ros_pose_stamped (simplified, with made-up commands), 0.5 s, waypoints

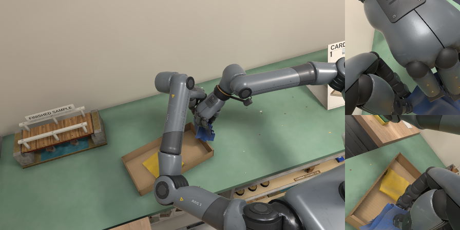R 516 147 175, 11 1 -99, -14 99 0, 1, tips 16 37 123, 24 54 125, 6 56 124, -13 52 122. L 595 152 178, -3 -1 -100, -13 99 0, 0, tips 16 -35 125, 24 -50 125, 6 -52 126, -13 -48 121. Camera -50 464 1027, 60 -19 -77, -38 -92 -7
right_pose: {position: {x: 0.5156, y: 0.1467, z: 0.1752}, orientation: {x: -0.070, y: 0.996, z: 0.003, w: 0.053}}
right_gripper: {position: 0.0010}
right_thumb: {thumb_x: 0.0165, thumb_y: 0.0372, thumb_z: 0.1229}
right_index: {index_x: 0.0241, index_y: 0.0538, index_z: 0.1251}
right_middle: {middle_x: 0.0056, middle_y: 0.0556, middle_z: 0.1242}
right_ring: {ring_x: -0.0130, ring_y: 0.0516, ring_z: 0.1218}
left_pose: {position: {x: 0.5953, y: 0.1523, z: 0.1775}, orientation: {x: 0.065, y: -0.998, z: 0.002, w: 0.013}}
left_gripper: {position: 0.0000}
left_thumb: {thumb_x: 0.0157, thumb_y: -0.0352, thumb_z: 0.1248}
left_index: {index_x: 0.0237, index_y: -0.0503, index_z: 0.1249}
left_middle: {middle_x: 0.0056, middle_y: -0.0515, middle_z: 0.1256}
left_ring: {ring_x: -0.0126, ring_y: -0.0480, ring_z: 0.1211}

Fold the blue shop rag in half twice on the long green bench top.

right_pose: {position: {x: 0.5082, y: 0.1963, z: 0.1653}, orientation: {x: -0.070, y: 0.996, z: 0.004, w: 0.055}}
right_gripper: {position: 0.0000}
right_thumb: {thumb_x: 0.0184, thumb_y: 0.0514, thumb_z: 0.1177}
right_index: {index_x: 0.0231, index_y: 0.0451, index_z: 0.1206}
right_middle: {middle_x: 0.0056, middle_y: 0.0525, middle_z: 0.1230}
right_ring: {ring_x: -0.0131, ring_y: 0.0478, ring_z: 0.1201}
left_pose: {position: {x: 0.5878, y: 0.2047, z: 0.1685}, orientation: {x: 0.065, y: -0.998, z: 0.001, w: 0.014}}
left_thumb: {thumb_x: 0.0191, thumb_y: -0.0561, thumb_z: 0.1179}
left_index: {index_x: 0.0228, index_y: -0.0394, index_z: 0.1208}
left_middle: {middle_x: 0.0056, middle_y: -0.0439, middle_z: 0.1217}
left_ring: {ring_x: -0.0131, ring_y: -0.0479, ring_z: 0.1211}
